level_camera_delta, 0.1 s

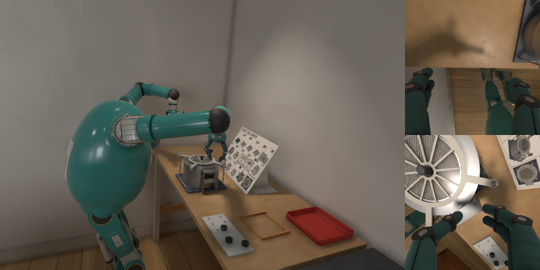R 99 430 1199, 1 100 1, 99 -1 -17, 33, tips 0 -25 146, 12 24 147, -12 25 147. L -162 398 1524, 0 100 0, 34 0 -94, 126, tips 0 75 146, 12 -74 147, -12 -74 147. Base. Camera 615, 2 25 97, 100 -8 0

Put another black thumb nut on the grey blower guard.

R505514443500504500501t500500500i500500500 L500500500500500500499t500500500i500500500m500500500
